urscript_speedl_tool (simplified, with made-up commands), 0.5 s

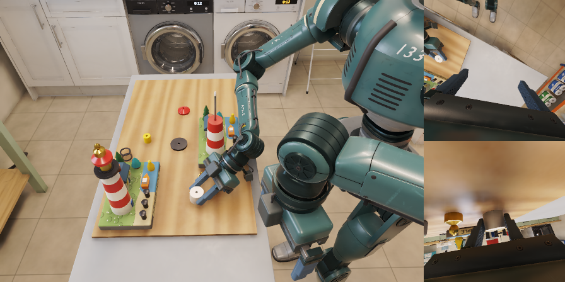R -48 714 477, -70 64 -32, 42 0 -91, 42. L 108 446 218, 0 100 0, 27 0 -96, 110. Base. Camera 1595, -1 72 69, 100 1 0

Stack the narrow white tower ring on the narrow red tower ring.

right: speedl(in_tool([-0.051, 0.000, -0.043, 0.00, 0.00, 0.00]), a=5)
right: rq_move(182)
left: speedl(in_tool([0.000, 0.000, 0.000, 0.00, 0.00, 0.00]), a=5)
left: rq_move(0)
set_base([0.000, 0.000, 0.000])
